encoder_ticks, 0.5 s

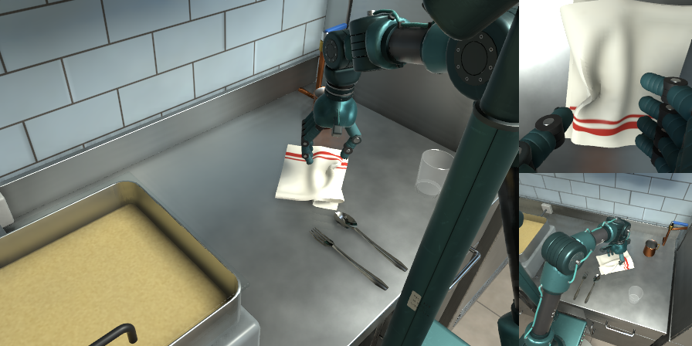R joints -70 29 90 -2 60 -60, 218 559 77, -2 2 -100, -67 74 2, 61, tips 0 -41 145, 35 39 146, 12 39 147, -12 39 147, -35 38 146. Camera -486 67 697, 54 55 -64, 73 -68 4
1256,2383,3067,2020,2735,1365,61,0,-41,145,35,39,146,12,39,147,-12,39,147,-35,38,146

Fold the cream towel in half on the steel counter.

1251,2416,3105,2020,2659,1423,62,0,-41,145,35,39,147,12,39,147,-12,39,147,-35,39,147
